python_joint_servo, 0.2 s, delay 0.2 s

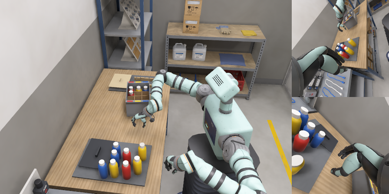R joints 87 61 -75 122 94 -112 138, 476 -168 215, 2 -1 -100, 93 -36 2, 43, tips 12 12 104, 18 67 105, 3 68 105. L joints 28 100 2 120 148 -79 1, 363 281 341, 4 -4 -100, -50 86 -6, 12, tips 12 -27 105, 17 -52 105, 4 -51 106. Torso joints 301. Base. Camera 554 993 1307, -8 -80 -60, -99 11 -1
right.servo_j([1.525, 1.073, -1.302, 2.127, 1.643, -1.959, 2.402])
right.gripper.move(0.043)
right.move_thumb(0.012, 0.012, 0.104)
right.move_index(0.018, 0.067, 0.105)
right.move_middle(0.003, 0.068, 0.105)
left.servo_j([0.485, 1.746, 0.028, 2.098, 2.578, -1.382, 0.015])
left.gripper.move(0.012)
left.move_thumb(0.012, -0.027, 0.105)
left.move_index(0.017, -0.052, 0.105)
left.move_middle(0.004, -0.051, 0.106)
torso.move(0.301)
base.move(0.000, 0.000, 0.000)

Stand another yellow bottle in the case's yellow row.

right.servo_j([1.516, 0.845, -1.297, 2.045, 1.554, -1.889, 2.260])
left.servo_j([0.487, 1.745, 0.026, 2.098, 2.578, -1.381, 0.015])
left.move_index(0.018, -0.052, 0.105)
left.move_middle(0.004, -0.052, 0.106)
